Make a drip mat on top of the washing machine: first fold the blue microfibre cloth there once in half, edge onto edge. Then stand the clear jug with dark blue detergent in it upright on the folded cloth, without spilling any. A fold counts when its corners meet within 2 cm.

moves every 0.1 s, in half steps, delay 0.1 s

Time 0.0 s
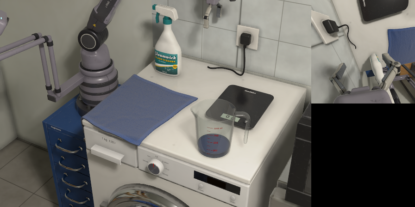C535 R545679631500600500449500414092

hold
R495504495500504500500
R487512487500508500500
R475526474500516500500
R462540461500526500500
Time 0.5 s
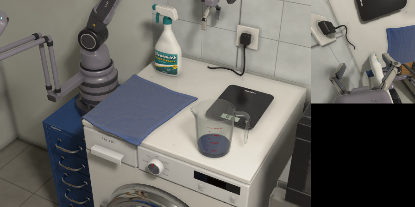C535 R542682628500600500443500418092

R450550448500534500500
R441560436500540500500
R434568430500544500500
R430568429500546500500
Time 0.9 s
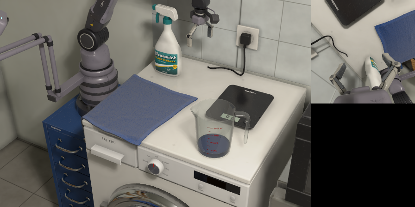C535 R529695615500600500422500438092

R432568429500546500500
R432570429500546500500
R433568432500546502500
R435564434500544502500
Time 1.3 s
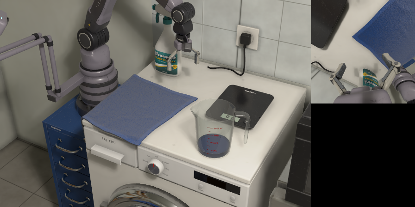C535 R514711599500600500405500469092

R445562443498536500500
R462556461498526500500
R479554477500514500500
R490554490500506500500
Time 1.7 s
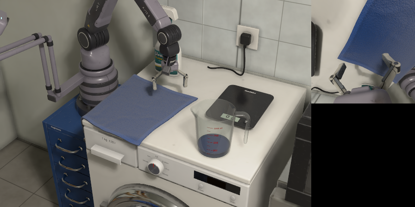C535 R505724590500600500401500489092

R497550497
R498540500
R500526500
hold
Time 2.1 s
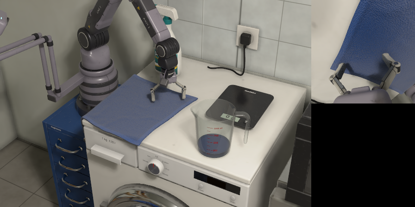C535 R505732589500600500401500490092

hold
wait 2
R500502500
R500506500
R500510500
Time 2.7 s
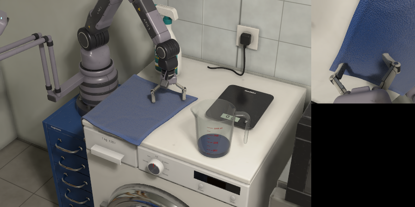C535 R505733589500600500401500490092

R500510500
hold
R500504500
R502504502
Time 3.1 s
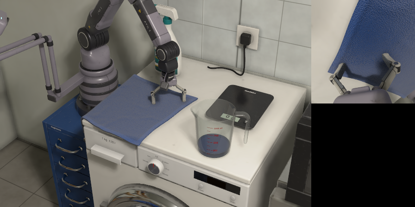C535 R505735589500600500401500490092

R511504505500498500500
R523502509500492500500
R534502514500488500500
R544504516500486500500
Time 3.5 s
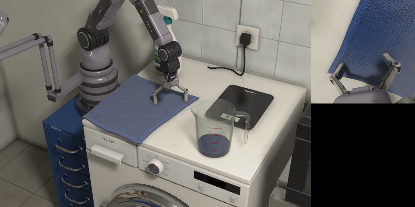C535 R508735591500600500401500486092

R547502519500484500500
R547502519500484500500
R547504517500484500500
R546504516500484500500
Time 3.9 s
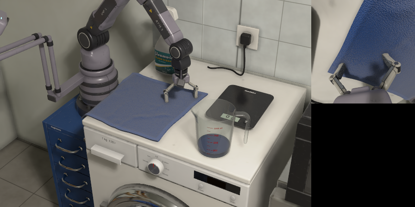C535 R518735594500600500403500475092

R538502515500488500500
R526502510500490500500
R513504505
hold
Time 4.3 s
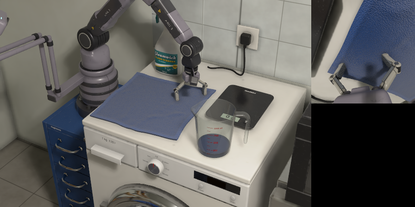C535 R525735597500600499406500466092

R502502500
hold
R500498500
R500486500
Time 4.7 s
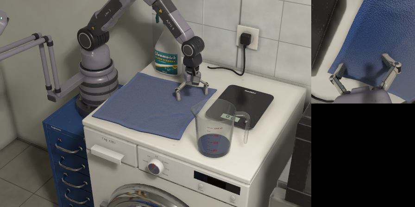C535 R526735597500600499406500466092

R504474501500500500490
R519464508502500500490
R537458517502500498460
R559458528500500498460
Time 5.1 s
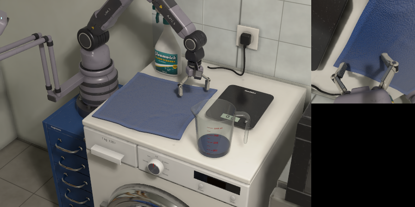C535 R530727599500600500406500466081

R571466532500500500460
R563488528500498500460
R550506523500498500468
R537516518
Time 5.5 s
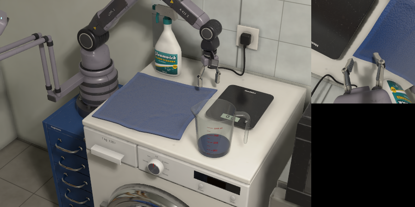C535 R543724605500600500406500465045

R524516512
R513510505
hold
hold
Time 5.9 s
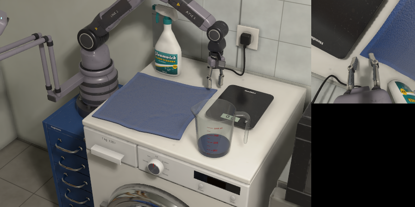C535 R547726607500600500406500465032

hold
R498508500
R498522498
R499528496
R498524498
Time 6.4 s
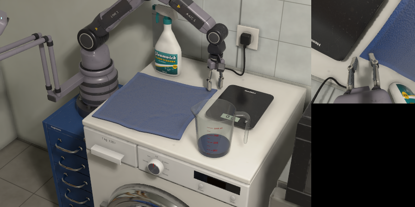C535 R547730606500600500406500465031

R500516500
R500512502500500500489
R496510499
R492506498500500498478
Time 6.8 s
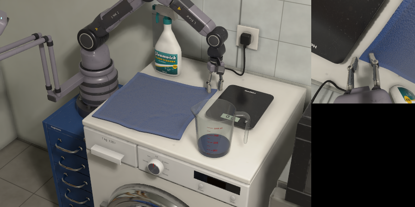C535 R546731606500600500406500466028

R490506498
R488506497502500500490
R490506498502500500494
R490506498500500500495
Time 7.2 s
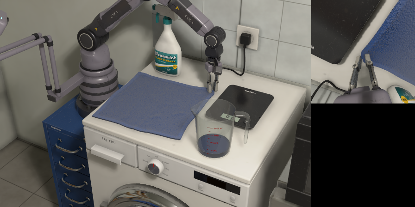C535 R544731605500600500406500466010

R492504498500500500495
hold
hold
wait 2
R493490496500498500500
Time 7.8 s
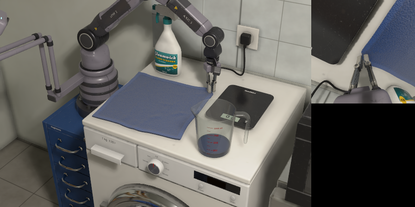C535 R543731605500600500406500466003

R484476490500496500500
R471456483500492500500
R460440477500486500500
R443436469500482500500
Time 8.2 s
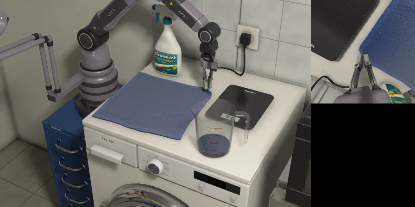C535 R537722602501600500409501460003

R429442462500480502500
R420450455500476502500
R416460453500474500500
R416468446500474500500
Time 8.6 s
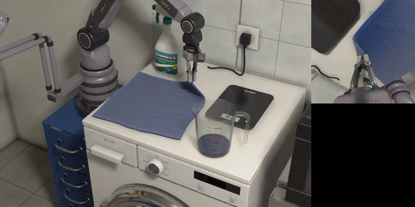C535 R520711592500600500417500444003

R419472441500470500500
R430474435500466500500
R448474429500460500500
R477474419500452502500
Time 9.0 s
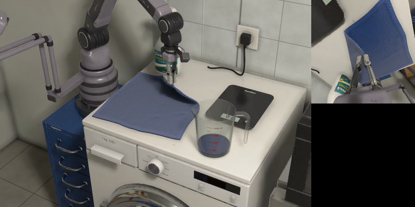C535 R505704578501600500434501425003

R506476411500444502500
R522492409500438500500
R528512412500436500500
R528534418498434500500
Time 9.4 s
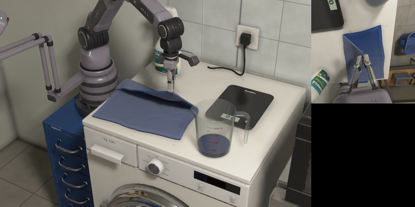C535 R508703558500600501474501404003

R527550426498434500500
R522558437500436500500
R515560450500444498500
R510548465498458498500
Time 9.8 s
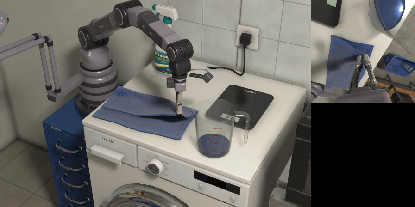C535 R513715544500600501520501402003

R507532477498474500500
R505516489500486500500
R501504496500496500500
hold
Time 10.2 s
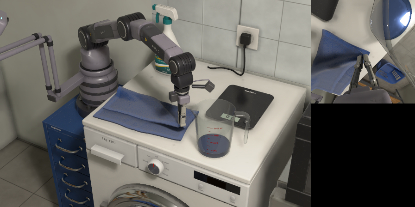C535 R514719541500600500533500405003

hold
hold
R499512496497500497500
R498524491493500496500
R496530489491500494500
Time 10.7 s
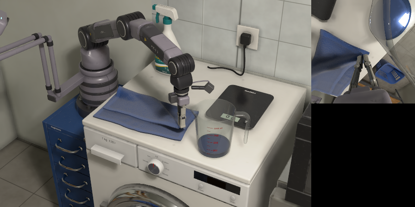C535 R513722540501600498532497405003

R495534485489500493500
R495532487489500493500
R496526489491500496521
R499514494
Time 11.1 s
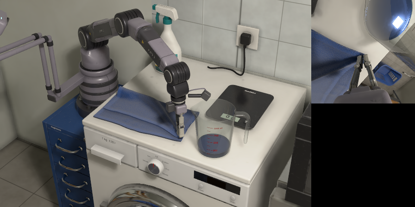C535 R513728537506599490532489406004

hold
hold
hold
hold
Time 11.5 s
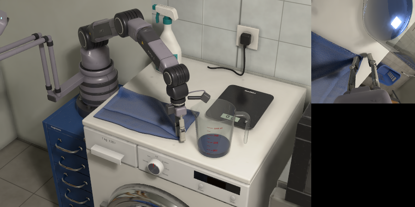C535 R513729537506599490532488406024

hold
R500502500500500498500
hold
hold
R498486500
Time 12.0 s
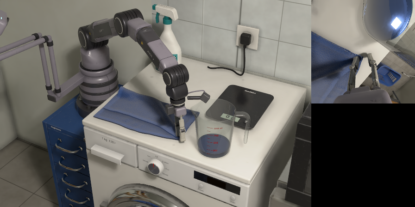C535 R513729537506599490532488406024

R495470503500502500500
R485458511500508500500
R468454524502518500512
R439464542504536501500
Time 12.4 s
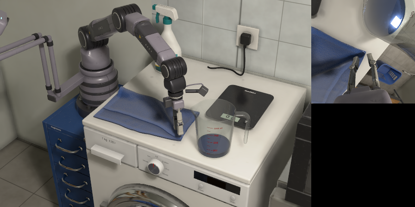C535 R509721540506599490525489404025

R415478561506552499500
R404484571506560499500
R399484574506564499500
R399490574506566499500
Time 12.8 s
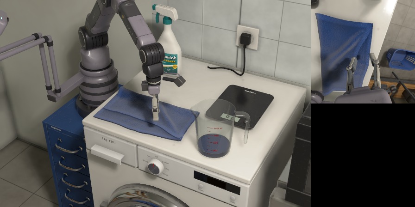C535 R489717554503600492482493402036

R399496574508568502500
R399502574510570502500
R402506572508570500500
R414510565506564499500
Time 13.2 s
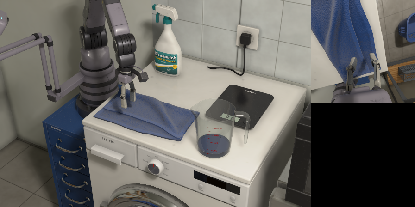C535 R467717571500600497435498424036

R424514555506552499500
R441524542504534501500
R458532532502516500500
R473532521
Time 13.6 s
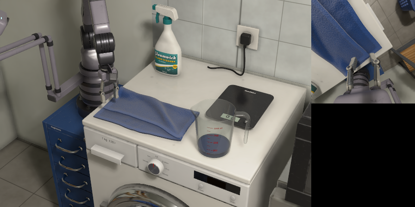C535 R453722580500600500416500445036

R482528515
R490516508502500500500
hold
R500500500
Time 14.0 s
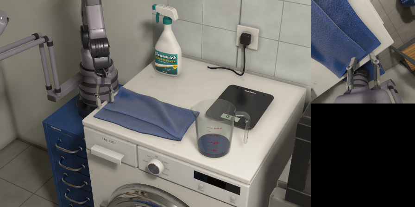C535 R451726582500600501416501445036

hold
R500502500
R498510498500504500500
R497520495500508500500
R497522497
R498516500
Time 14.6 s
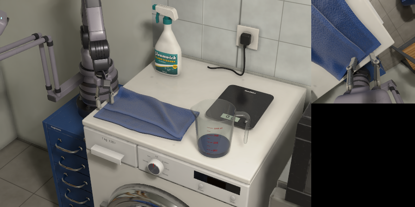C535 R450729582500600501414501448036

R500508500
R502504500500500500488
R505502503
R509500506500500502480
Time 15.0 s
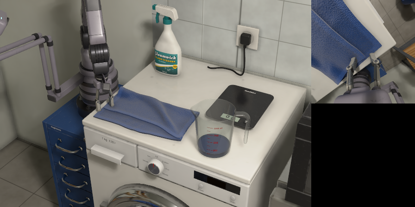C535 R450730582500600501414501448031

R509500506
R509500504
R505496503
R502492502
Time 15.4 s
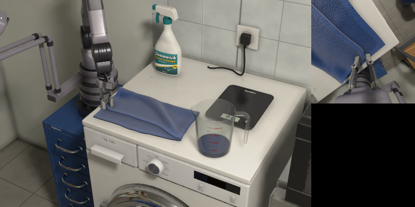C535 R452730583500600500414500448014

R502492500
R502492498500500500493
R504494501500500500493
R507498504500500500493
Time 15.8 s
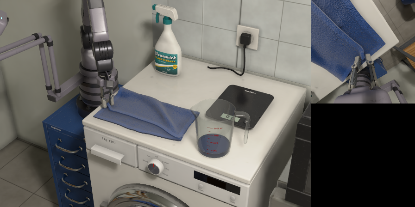C535 R453728583499600500414500448012

R505500503500500500495
R502498502
R500490502
R500480500
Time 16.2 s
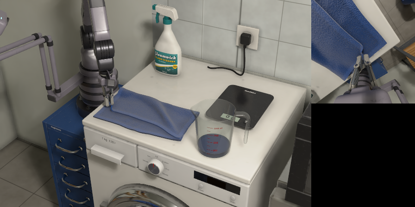C535 R454727584499600500414500448004

R500474498
R500470500500500500490
R500480500
hold
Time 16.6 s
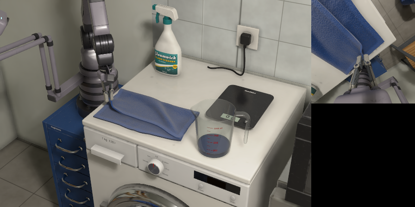C535 R454722584499600500414500448003

hold
hold
R501490496500502500500
R502476492500504500500
R501458486500508500500
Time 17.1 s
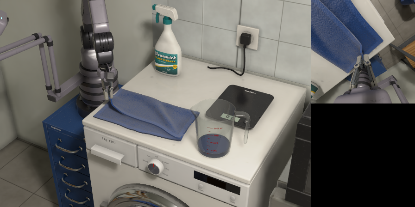C535 R454720583499600500414500449003

R496450481500510500500
R483462474500514500500
R472486467500518500500
R468516468500516500500
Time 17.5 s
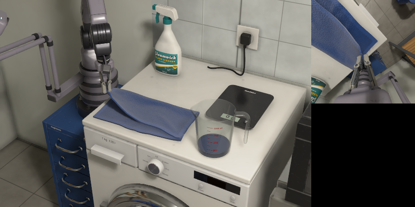C535 R451711578500600500410500457003

R467536474500512500500
R473536482500508500500
R484526488
R493514494498502500500
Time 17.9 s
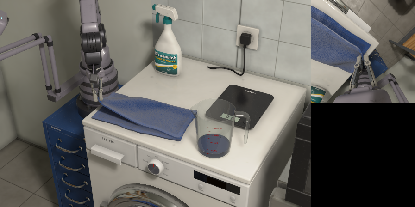C535 R445718573500600501406500465003

hold
hold
hold
hold
